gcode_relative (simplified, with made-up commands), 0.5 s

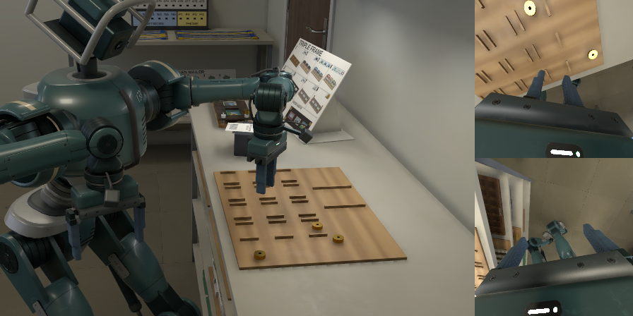R 320 -273 940, 0 0 -100, -44 -90 0, 110. L 434 123 933, -1 0 -100, 4 -100 0, 36. Base. Camera 991 -958 1513, -47 79 -39, 86 51 3

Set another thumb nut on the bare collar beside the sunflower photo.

T2 G91 G1 X42.9 Y-91.6 Z-47.6
